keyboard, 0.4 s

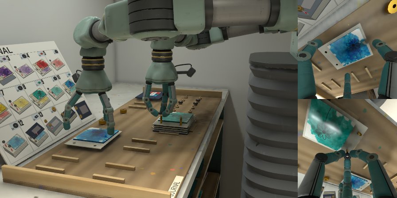R 37 256 915, 0 100 0, -31 0 -95, 14, tips 0 -15 146, 12 8 145, -14 8 146. L -147 268 837, -1 100 -2, 31 2 95, 130, tips 0 73 147, 63 -36 147, -63 -36 147. Base. Camera 325, 0 23 97, 100 0 0

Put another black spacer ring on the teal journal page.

R> d1 f2 x14 middle 1 0 0 L> d1 w1 x1
